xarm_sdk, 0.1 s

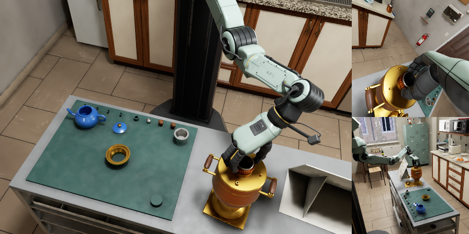R 726 358 288, 1 0 -100, 60 -80 1, 56, tips 21 18 149, 31 92 150, 8 93 150, -13 51 67. Base. Camera 1274 299 1093, -61 -18 -77, -33 94 4
arm.set_servo_cartesian([725.6, 358.2, 287.6, 179.6, -0.1, 36.7])
arm.set_gripper_position(411)
arm.move_thumb(20.6, 17.8, 148.9)
arm.move_index(31.0, 92.4, 150.0)
arm.move_middle(8.5, 92.8, 150.1)
arm.move_ring(-13.4, 51.4, 66.9)
base.move(0.0, 0.0, 0.0)

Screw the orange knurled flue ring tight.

arm.set_servo_cartesian([724.3, 357.8, 287.8, 179.8, 0.0, 37.1])
arm.set_gripper_position(417)
arm.move_thumb(20.0, 17.8, 148.8)
arm.move_index(30.8, 93.0, 149.8)
arm.move_middle(8.4, 93.4, 149.9)
arm.move_ring(-13.4, 51.4, 66.8)
